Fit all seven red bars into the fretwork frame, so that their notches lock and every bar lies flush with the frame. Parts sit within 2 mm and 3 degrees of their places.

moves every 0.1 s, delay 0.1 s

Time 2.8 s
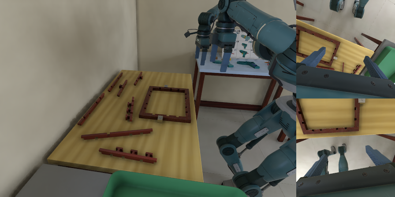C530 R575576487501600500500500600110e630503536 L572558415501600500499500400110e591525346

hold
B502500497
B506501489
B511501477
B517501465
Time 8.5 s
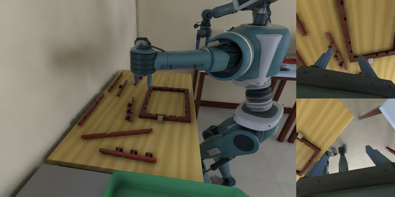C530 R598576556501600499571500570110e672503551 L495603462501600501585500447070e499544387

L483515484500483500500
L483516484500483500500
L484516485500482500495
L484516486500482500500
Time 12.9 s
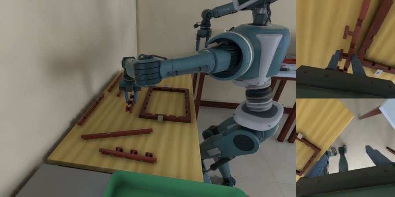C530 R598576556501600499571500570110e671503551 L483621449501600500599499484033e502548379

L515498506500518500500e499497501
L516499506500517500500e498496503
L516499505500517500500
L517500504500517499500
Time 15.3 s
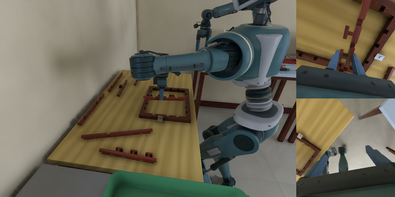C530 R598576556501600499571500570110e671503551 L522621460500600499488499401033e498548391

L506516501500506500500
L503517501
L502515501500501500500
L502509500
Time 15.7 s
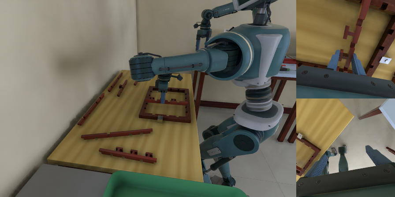C530 R598576556501600499571500570110e671503551 L524628460500600499482499402033e498551394

hold
hold
hold
L500500501
L500501501e499496503
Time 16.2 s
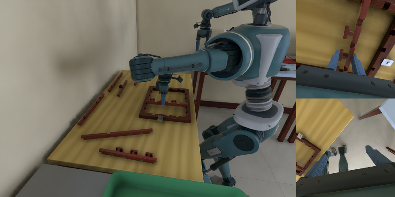C530 R598576556501600499571500570110e672503551 L525628460500600499482499402033e498552394

L500503501e499497503
L499504501
L500504501500501500500
L500504500
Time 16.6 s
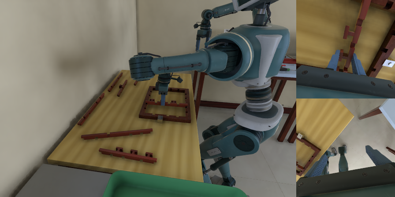C530 R598576556501600499571500570110e672503550 L524630461500600499482499402033e497551395

L500503499
L500502499
hold
hold
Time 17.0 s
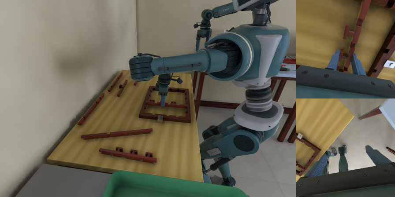C530 R598576556501600499571500570110e672503550 L524631460500600499482499402033e497552395

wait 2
L500501501
L500502501500499500500
hold
L500501500
L501502500
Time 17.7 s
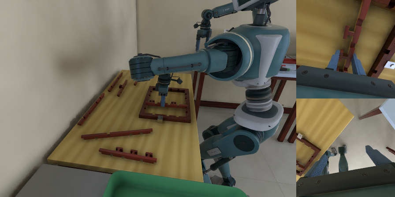C530 R598576556501600499571500570110e672503550 L524631461500600499483499402033e497552396

L501503500
L500503500
L499503500
L499504500
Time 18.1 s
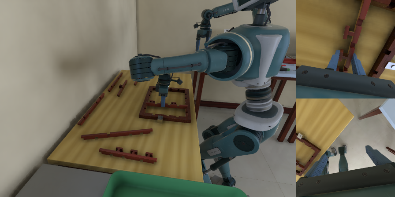C530 R598576556501600499571500570110e672503550 L525632461501600499482499402033e497552396

L499504500
L500503500
L500502501
L500503501
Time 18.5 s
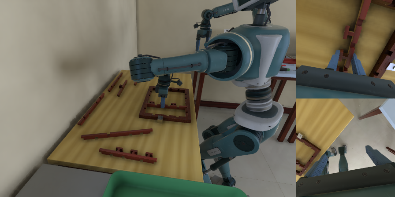C530 R598576556501600499571500570110e672503550 L525634461500600499482499402033e497553396

hold
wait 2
L500501500
L500500500500500500515
hold
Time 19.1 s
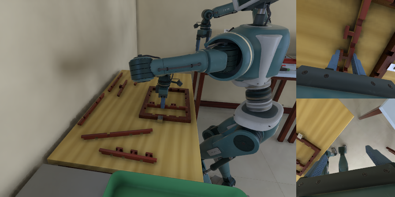C530 R598576556501600499571500570110e672503550 L524634461500600499482499402033e497553396

hold
hold
hold
hold
L499494499
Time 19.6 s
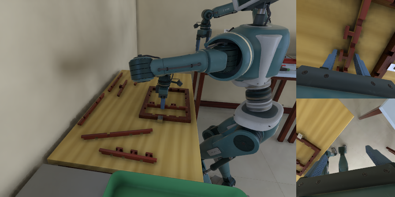C530 R598576556501600499571500570110e672503550 L525634461500600499482499402048e497553396

L499487499
L498478500500499500500
L495473500500498500500
L488473500500495500500
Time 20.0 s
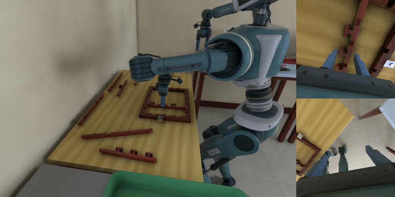C530 R598576556501600499571500570110e672503550 L524628461500600499483499401048e498550394

L482479499500491501497
L475487499501487502500
L469494497501485502500
L464498498501484502500
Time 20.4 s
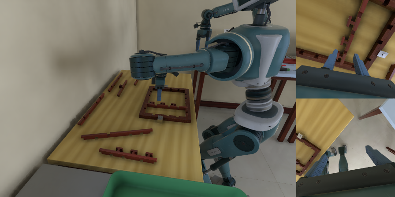C530 R598576556501600499571500570110e672503550 L515620460498600500497500400045e499548388

L462500499501483502497
L463499499501482503500
L465498498502482503500
L465499498502483503500e500496496
